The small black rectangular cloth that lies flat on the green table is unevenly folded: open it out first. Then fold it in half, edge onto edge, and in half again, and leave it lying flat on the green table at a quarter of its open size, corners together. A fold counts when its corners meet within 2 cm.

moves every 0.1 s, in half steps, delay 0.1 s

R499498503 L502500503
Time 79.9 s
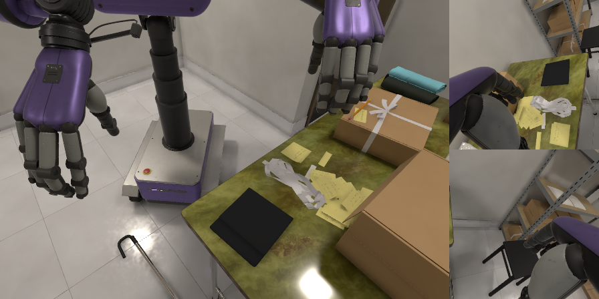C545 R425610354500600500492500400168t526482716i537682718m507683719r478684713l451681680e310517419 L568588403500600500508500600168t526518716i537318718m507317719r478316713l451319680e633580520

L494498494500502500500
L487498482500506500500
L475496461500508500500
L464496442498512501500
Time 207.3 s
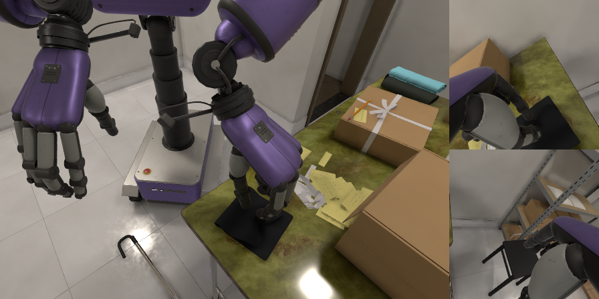C545 R424610354500600500492500400168t526481716i537682718m507683719r478684713l451681680e309517419 L522630334500600500421500561004t537439718i537394719m510424630r483429617l463432605e575487422

L499516503e486532480
L499518503e488538479
L498520504e485536479
L495520503e483532480
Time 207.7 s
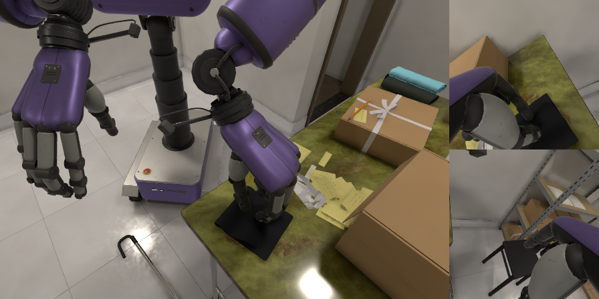C545 R424610354500600500492500400168t526481716i537682718m507683719r478684713l451681680e309517419 L522634334500600500421500561004t537439718i537394719m510424630r483429617l463432605e575490420

L494520506e483534480
L495520508e486538480
L494518506e487534482
L494518506e484534481
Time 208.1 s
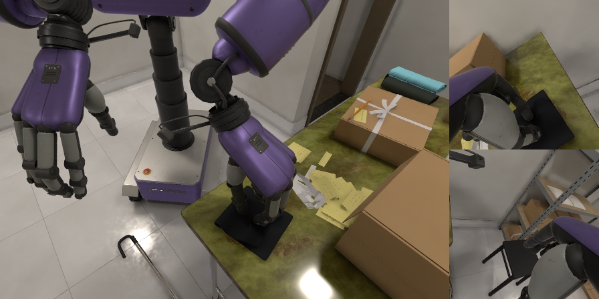C545 R424610354500600500492500400168t526481716i537682718m507683719r478684713l451681680e309517419 L521639335500600500421500561004t537439718i537394719m510424630r483429617l463432605e574494419

L496514505e485530483
L499510505
L500508504
Lt500501500
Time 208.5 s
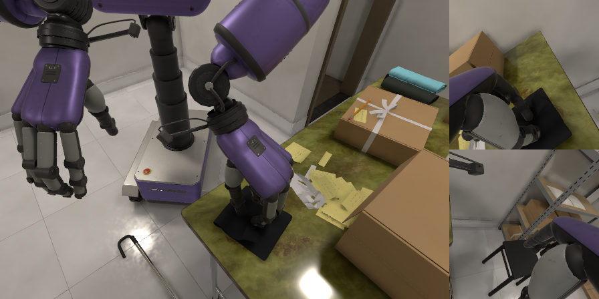C545 R424610354500600500492500400168t526481716i537682718m507683719r478684713l451681680e309516419 L520641335500600499421500561003t537438718i537394719m510424630r483429617l463432605e574497418

hold
hold
Lt501487498i500505500
Li500506499
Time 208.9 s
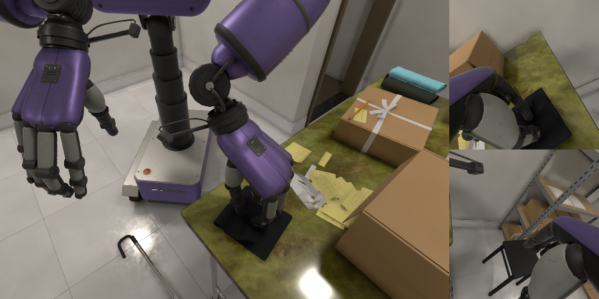C545 R424610354500600500492500400168t526481716i537682718m507683719r478684713l451681680e309516419 L520641335500600499421500561003t537439718i537395719m510424630r483429617l463432605e574497418

Li500507499
Li500508498
hold
Li500508498
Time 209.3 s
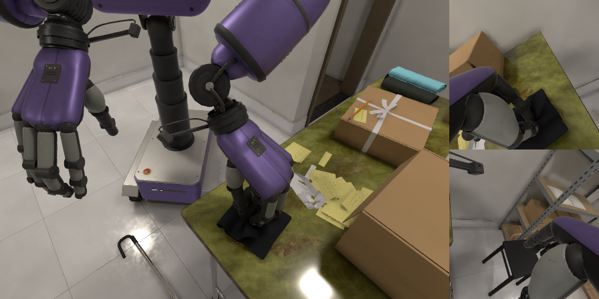C545 R424610354500600500492500400168t526481716i537682718m507683719r478684713l451681680e309516419 L520641335500600499421500561000t538428717i537400719m510424630r483429617l463432605e574497418

Li499508498
Li499509498
Li499509497
Li499510496
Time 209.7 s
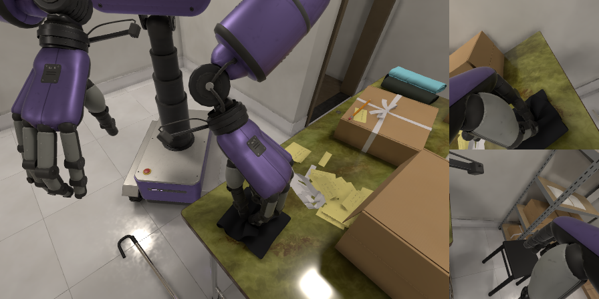C545 R424610354500600500492500400168t526481716i537682718m507683719r478684713l451681680e309516419 L520641335500600499421500561000t538428717i537403719m510424630r483429617l463432605e574497418

Li499510496
hold
hold
L501502506
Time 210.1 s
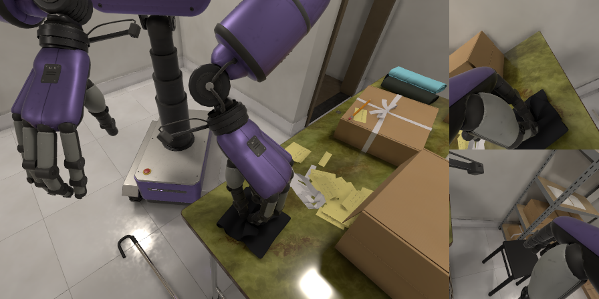C545 R424610354500600500492500400168t526481716i537682718m507683719r478684713l451681680e309516419 L520641335500600499421500561000t537429717i536406717m510424630r483429617l463432605e574497418

L503498505
L505490501
L509484499
L513486495
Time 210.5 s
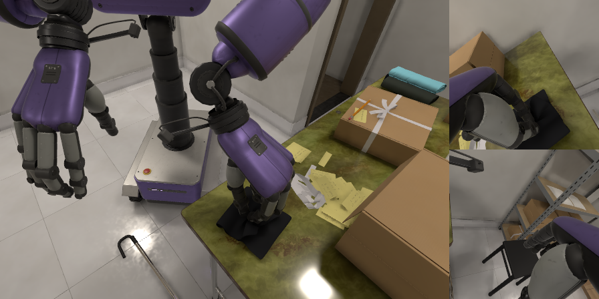C545 R424610354500600500492500400168t526481716i537682718m507683719r478684713l451681680e309516419 L521640335500600499421500561000t537429717i536409716m510424630r483429617l463432605e575496418

L519492489
L521496488
L521498488
L515496494
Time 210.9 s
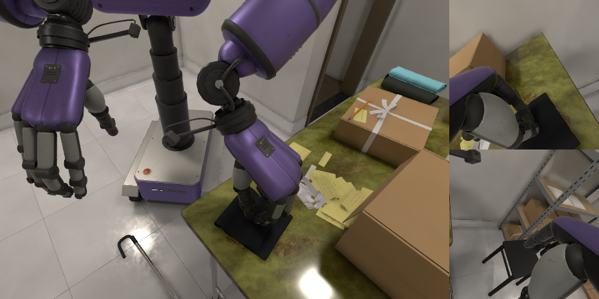C545 R424610354500600500492500400168t526481716i537682718m507683719r478684713l451681680e309516419 L524638332500600500421500562000t537430717i536408716m510424630r483429617l463432605e577496419

hold
hold
hold
R499498503 L504498500
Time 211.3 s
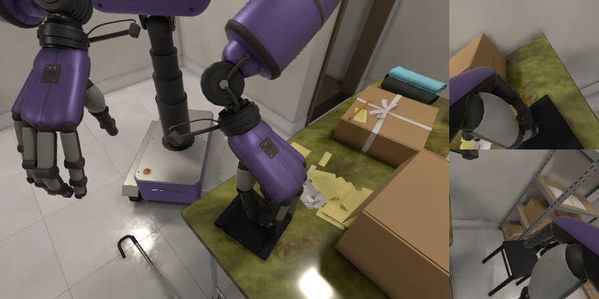C545 R424610354500600500492500400168t526481716i537682718m507683719r478684713l451681680e309516419 L526638332500600500421500562000t537430717i536408716m510424630r483429617l463432605e578496420

L508498498
hold
hold
hold
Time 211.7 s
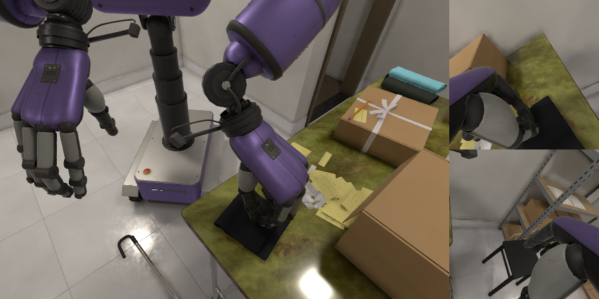C545 R424610354500600500492500400168t526481716i537682718m507683719r478684713l451681680e309516419 L527638331500600500421500561000t537430717i536408716m510424630r483429617l463432605e578496420

hold
hold
L501498502t500510500i500495500
hold
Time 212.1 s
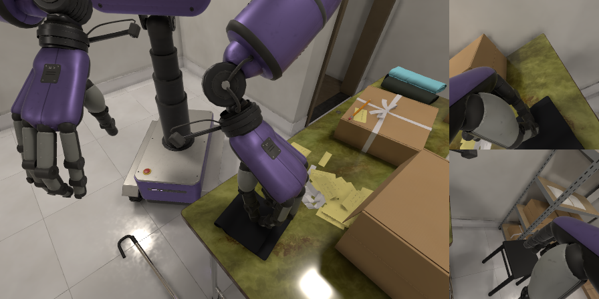C545 R424610354500600500492500400168t526481716i537682718m507683719r478684713l451681680e309516419 L527638331500600500421500561000t537431717i536408716m510424630r483429617l463432605e578496420

Lt500511500i500495500
Lt499515501i500494501
Lt498513501i500493501
Li500493501
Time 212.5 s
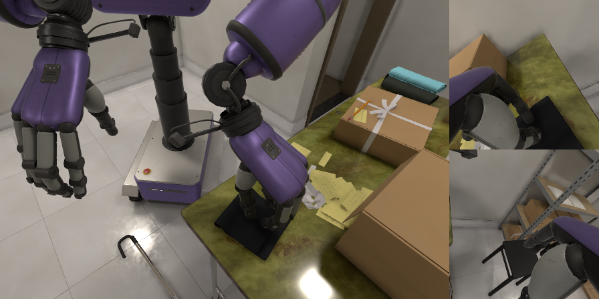C545 R424610354500600500492500400168t526481716i537682718m507683719r478684713l451681680e309516419 L527638331500600500421500561008t537447718i536401717m510424630r483429617l463432605e578496420

Li500492501
Li500492502
Li500491502
Li500493501
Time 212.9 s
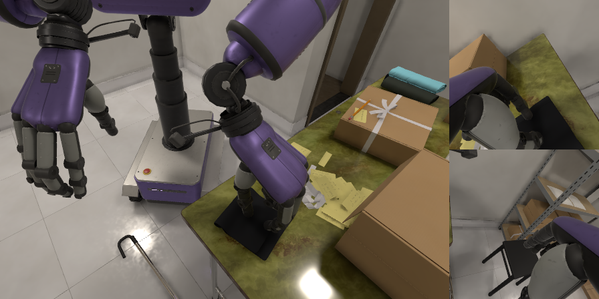C545 R424610354500600500492500400168t526481716i537682718m507683719r478684713l451681680e309516419 L527638331500600500421500561019t536453718i536391719m510424630r483429617l463432605e578496420

hold
hold
L499500505
L498504508
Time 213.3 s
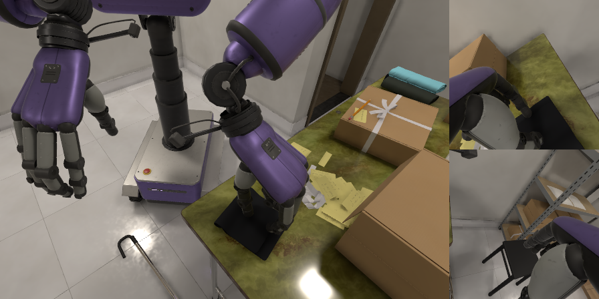C545 R424610354500600500492500400168t526481716i537682718m507683719r478684713l451681680e309516419 L527638331500600500421500561022t535453718i536385719m510424630r483429617l463432605e578496420

L498510508
L499514505
L499512505
L499508503
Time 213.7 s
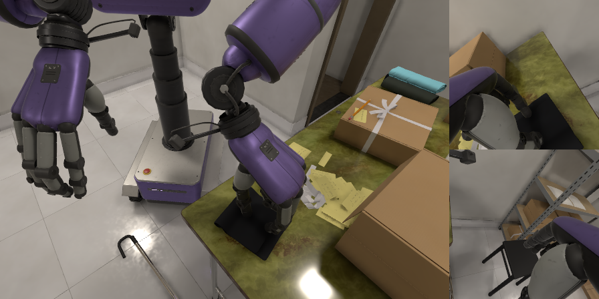C545 R424610354500600500492500400168t526481716i537682718m507683719r478684713l451681680e309516419 L526641332500600500421500561022t535453718i536385719m510424630r483429617l463432605e578497420

hold
hold
L502506503
Li501500500
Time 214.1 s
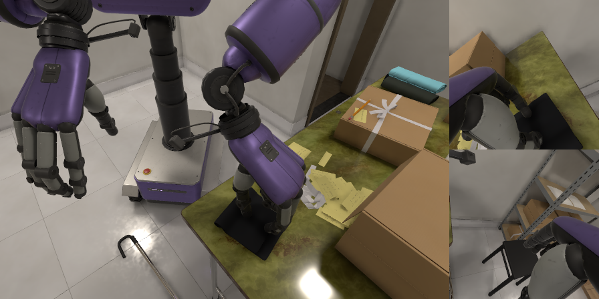C545 R424610354500600500492500400168t526481716i537682718m507683719r478684713l451681680e309516419 L526641332499600500421500561022t535452718i536385719m510424630r483429617l463432605e577497419

Lt501490500i501505500
Lt501488500i502511497
Lt501487499i501511497
Lt501484498i500511497
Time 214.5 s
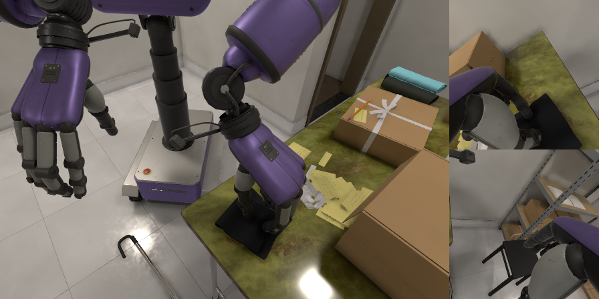C545 R424610354500600500492500400168t526481716i537682718m507683719r478684713l451681680e309516419 L526641332499600500421499562009t536444718i538393718m510424630r483429617l463432605e578497420

Lt502484497i499511496
Lt502484497i499511496
Lt502485497i499511496
Li499511496
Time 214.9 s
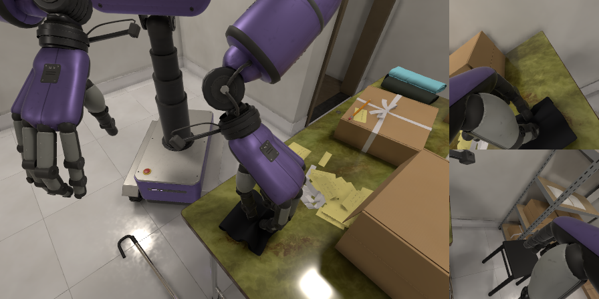C545 R424610354500600500492500400168t526481716i537682718m507683719r478684713l451681680e309516419 L526641332499600500421499562000t537433717i538399716m510424630r483429617l463432605e578497419

Lt502487496i499511496
Li499511496
hold
hold
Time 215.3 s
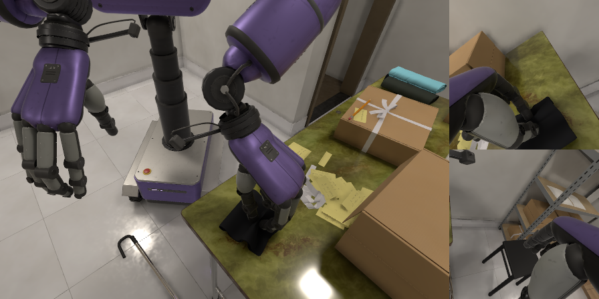C545 R424610354500600500492500400168t526481716i537682718m507683719r478684713l451681680e309516419 L526641332499600500421500562000t537432717i538399716m510424630r483429617l463432605e578497420

L501498502
L499490503
L500480504
L498472504
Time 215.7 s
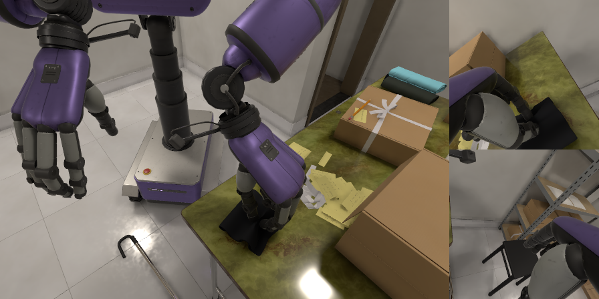C545 R424610354500600500492500400168t526481716i537682718m507683719r478684713l451681680e309516419 L526640332499600500421500562000t537432717i538399716m510424630r483429617l463432605e578497420

L498466504
L498468504
L498476504
L499482503
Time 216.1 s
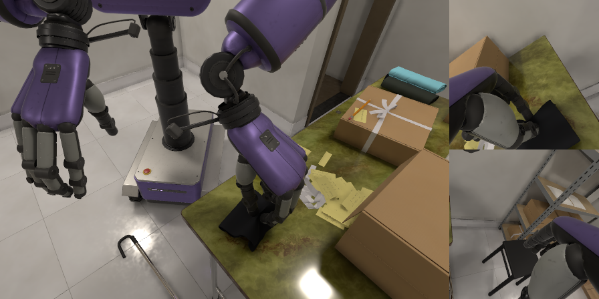C545 R424610354500600500492500400168t526481716i537682718m507683719r478684713l451681680e309516419 L525634332500600499421500561000t537432717i538399716m510424630r483429617l463432605e578493421

L499490503
hold
hold
hold
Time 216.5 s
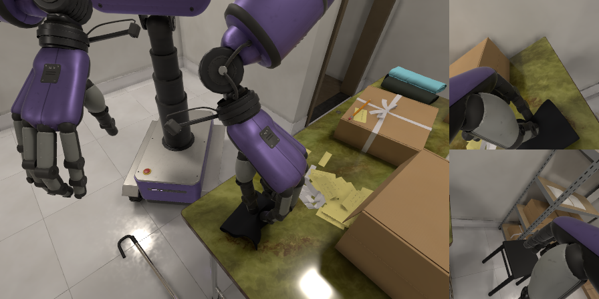C545 R424610354500600500492500400168t526481716i537682718m507683719r478684713l451681680e309516419 L525632332500600500421500562000t537432717i538399716m510424630r483429617l463432605e579492422

hold
hold
hold
hold
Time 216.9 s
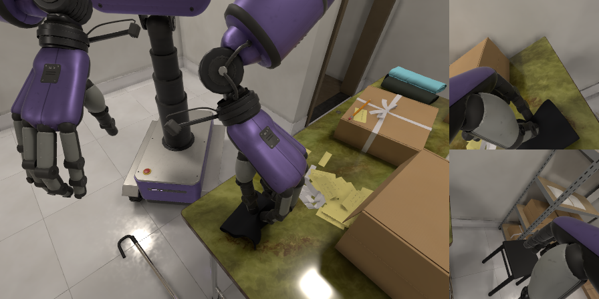C545 R424610354500600500492500400168t526481716i537682718m507683719r478684713l451681680e309516419 L525632333500600500421500561000t537432717i538399716m510424630r483429617l463432605e578492422

hold
hold
hold
hold
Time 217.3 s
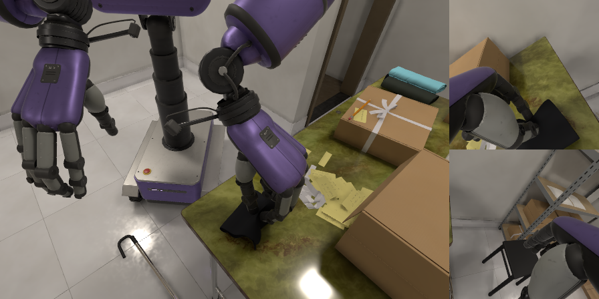C545 R424610354500600500492500400168t526481716i537682718m507683719r478684713l451681680e309516419 L525632333500600500421500561000t537432717i538399716m510424630r483429617l463432605e578492422

hold
hold
hold
hold
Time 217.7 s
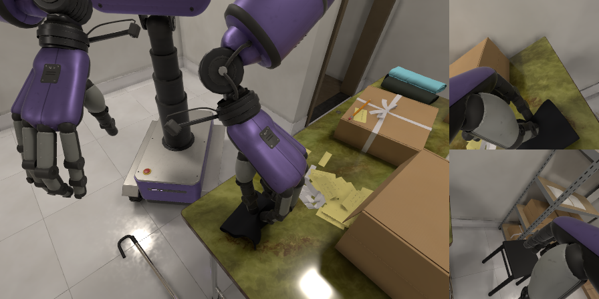C545 R424610354500600500492500400168t526481716i537682718m507683719r478684713l451681680e309516419 L525632333500600500421500561000t537432717i538399716m510424630r483429617l463432605e578492422

hold
hold
hold
hold
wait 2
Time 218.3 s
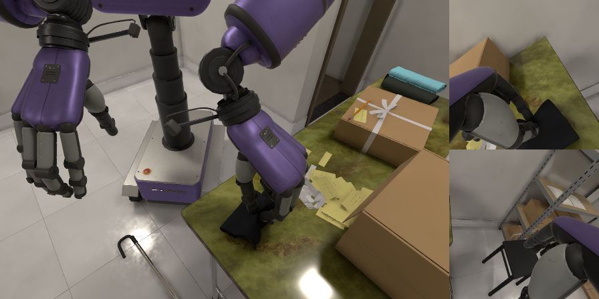C545 R424610354500600500492500400168t526481716i537682718m507683719r478684713l451681680e309516419 L525632333500600500421500561000t537432717i538399716m510424630r483429617l463432605e578492422

hold
hold
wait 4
L504492500499500498500
L511486496497500495500
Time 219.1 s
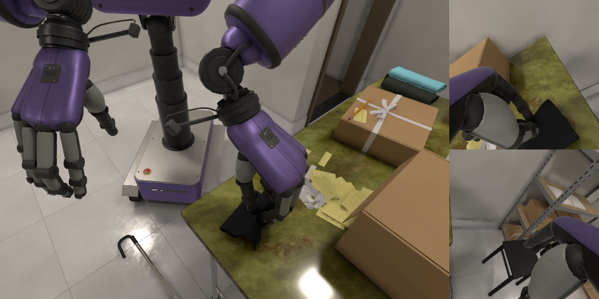C545 R424610354500600500492500400168t526481716i537682718m507683719r478684713l451681680e309516419 L525632333500600500421500561000t537432717i538399716m510424630r483429617l463432605e578492422

L520480491496500493500
L527482487494498494500
L531490482495498496500
L531502482498500497500
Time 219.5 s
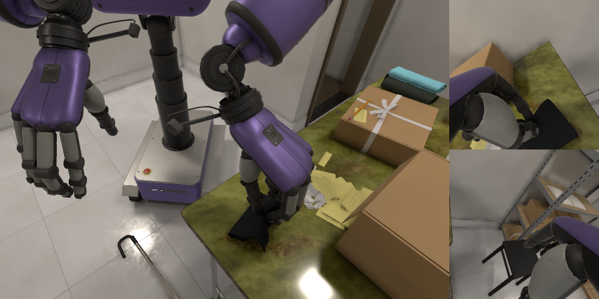C545 R424610354500600500492500400168t526481716i537682718m507683719r478684713l451681680e309516419 L529629330504600497421505561000t537431717i538399716m510424630r483429617l463432605e578490422

L516516491
L498526504500500500500
L483528515501500502500i499511496
L476526519502500503500
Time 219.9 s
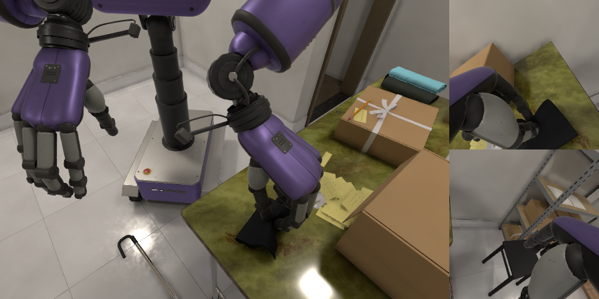C545 R424610354500600500492500400168t526481716i537682718m507683719r478684713l451681680e309516419 L533632328504600497421505561000t537431717i538398716m510424630r483429617l463432605e579492422

L474522520503500505500
L476520519504500507500
L481518516
L487514513
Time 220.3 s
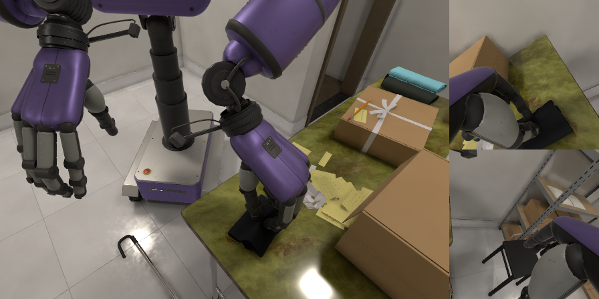C545 R424610354500600500492500400168t526481716i537682718m507683719r478684713l451681680e309516419 L527638331501600500421501561000t537431717i538399716m510424630r483429617l463432605e577495420

L493506509
hold
hold
L499500503
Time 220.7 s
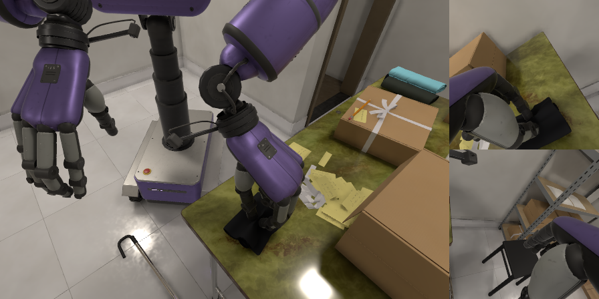C545 R424610354500600500492500400168t526481716i537682718m507683719r478684713l451681680e309516419 L525640333500600500421500561000t537431717i538399716m510424630r483429617l463432605e576496419

hold
hold
L501500502
L503504501
L503506501
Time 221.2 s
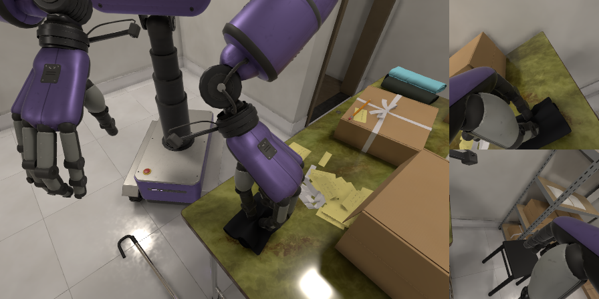C545 R424610354500600500492500400168t526481716i537682718m507683719r478684713l451681680e309516419 L525640332500600500421500561000t537431717i538399716m510424630r483429617l463432605e576496419

L503506501
hold
hold
L502504503t500508501i499496502
Li498492502
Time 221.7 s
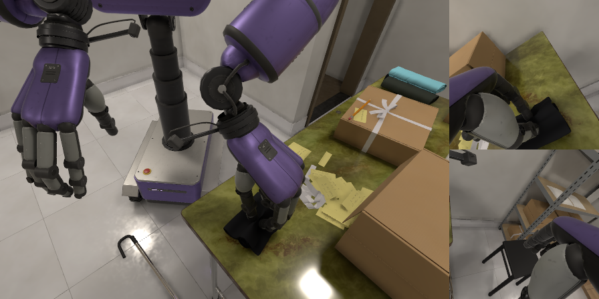C545 R424610354500600500492500400168t526481716i537682718m507683719r478684713l451681680e309516419 L526641332500600500421500561000t537432717i538399716m510424630r483429617l463432605e576496419

hold
Li499493501
Li500493501
Li500492501
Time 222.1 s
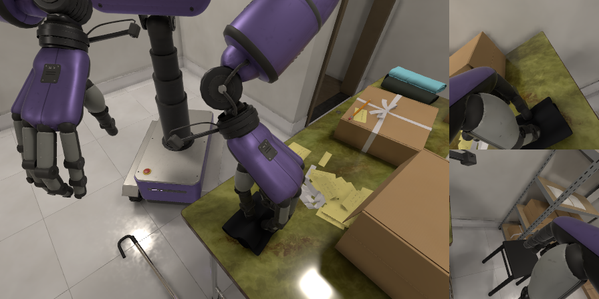C545 R424610354500600500492500400168t526481716i537682718m507683719r478684713l451681680e309516419 L526641332500600500421500561003t537438718i536393717m510424630r483429617l463432605e576496419

Li501492501
Li501491501
Li501491501
Li500491501
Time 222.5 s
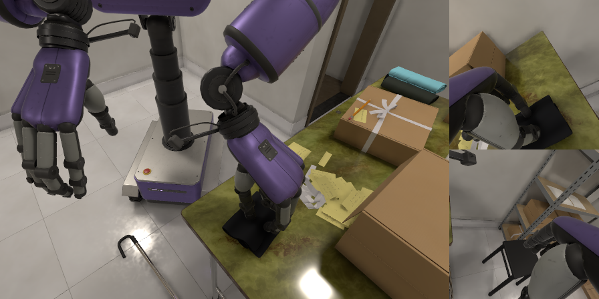C545 R424610354500600500492500400168t526481716i537682718m507683719r478684713l451681680e309516419 L526641332500600500421500561008t537438718i536385718m510424630r483429617l463432605e577496419

Li500491501
Li500491501
hold
L501496502
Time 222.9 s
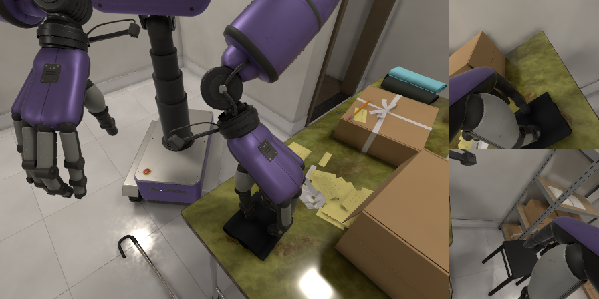C545 R424610354500600500492500400168t526481716i537682718m507683719r478684713l451681680e309516419 L526641332500600500421500561013t537438718i537374719m510424630r483429617l463432605e577496419

L501486502
L501470502e491506493
L499458503e496500498
L500458504
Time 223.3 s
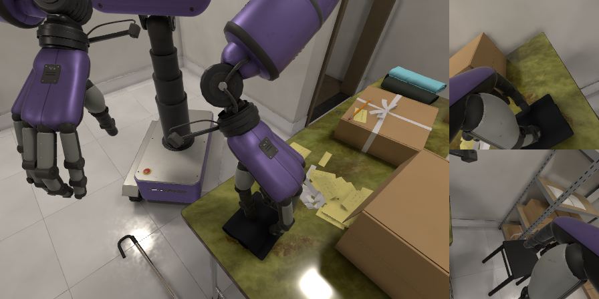C545 R424610354500600500492500400168t526481716i537682718m507683719r478684713l451681680e309516419 L526638332500600500421500561016t537439718i537370720m510424630r483429617l463432605e577495420

L501470502
L500486500
L501496502
hold
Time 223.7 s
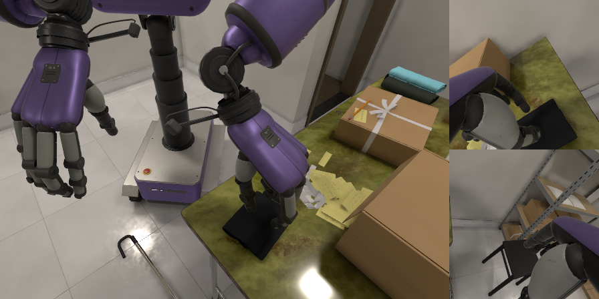C545 R424610354500600500492500400168t526481716i537682718m507683719r478684713l451681680e309516419 L526632332500600500421500561016t537439718i537370720m510424630r483429617l463432605e579492422

L498498504
L494500506501502502500
L487504510502502503500
L485508514503502505500
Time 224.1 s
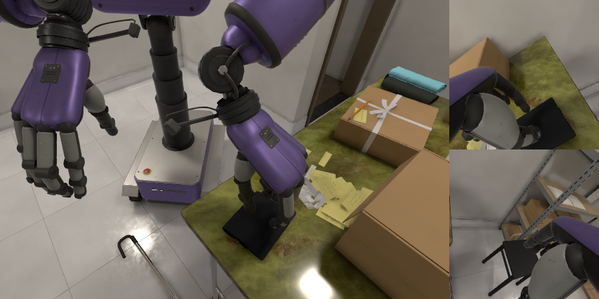C545 R424610354500600500492500400168t526481716i537682718m507683719r478684713l451681680e309516419 L525632333499600501422499562016t537439718i537370720m510424630r483429617l463432605e579492422

R499498503 L481510516504504507500
L482510513504504507500
L491514508505502504500
L503518501
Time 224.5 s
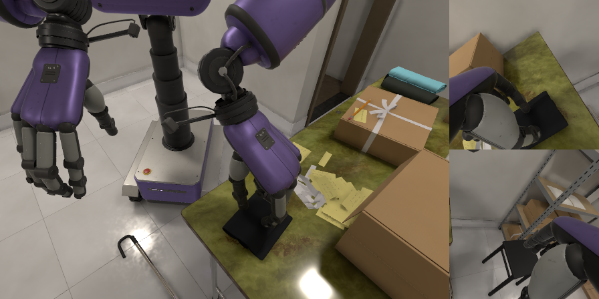C545 R424610354500600500492500400168t526481716i537682718m507683719r478684713l451681680e309516419 L521635336495600504423494564016t537439718i537370720m510424630r483429617l463432605e580493422

L510520494
L517518493
L515516494
L510512497
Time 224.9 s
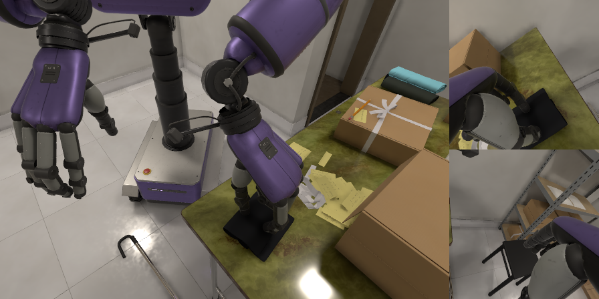C545 R424610354500600500492500400168t526481716i537682718m507683719r478684713l451681680e308516419 L523639334495600505423493563016t537439718i537370720m510424630r483429617l463432605e579496421

L504508500
hold
hold
hold
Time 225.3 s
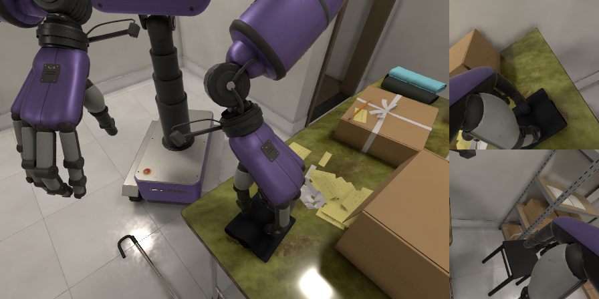C545 R424610354500600500492500400168t526481716i537682718m507683719r478684713l451681680e309516419 L524640333495600504423493564015t537439718i537372719m510424630r483429617l463432605e580497421

Lt500509499
Lt499519502
Lt498520502
Lt497521501
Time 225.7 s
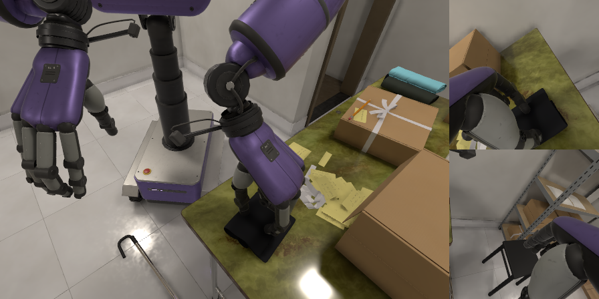C545 R424610354500600500492500400168t526481716i537682718m507683719r478684713l451681680e309516419 L524640333495600504423494564027t536452719i537372719m510424630r483429617l463432605e580497421

Lt497519500
Lt498519499
Lt498519499
Lt498516498
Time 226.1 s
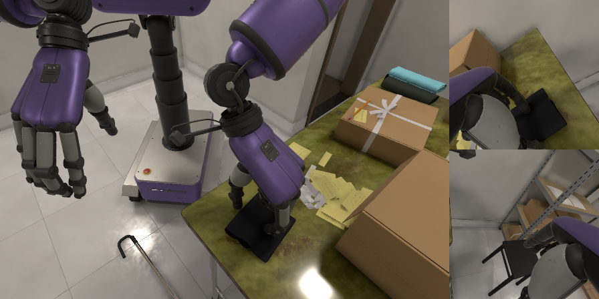C545 R424610354500600500492500400168t526481716i537682718m507683719r478684713l451681680e309516419 L524640333495600504423494564052t533476719i537372719m510424630r483429617l463432605e580497421

hold
hold
hold
hold
L502498503500500500500
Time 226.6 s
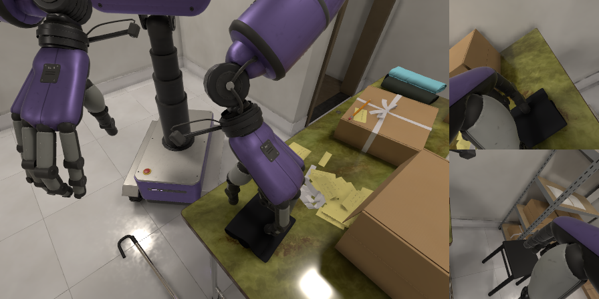C545 R424610354500600500492500400168t526481716i537682718m507683719r478684713l451681680e309516419 L524640333495600504423494564065t531489718i537372719m510424630r483429617l463432605e580497421

L502490503
L501478502499500498500
L501470502
L499472503498500497500
